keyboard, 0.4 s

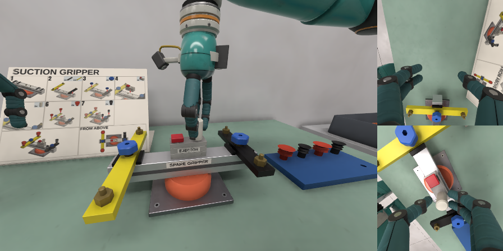R 15 85 229, -1 100 0, 28 0 96, 29, tips 0 -24 146, 12 23 147, -12 23 147. L -311 71 179, 0 100 0, -16 0 99, 69, tips 0 44 145, 12 -43 147, -12 -43 147. Base. Head -24 20. Camera 228, 0 34 94, 100 0 0

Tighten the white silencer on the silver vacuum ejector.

R> d3 q46 x1
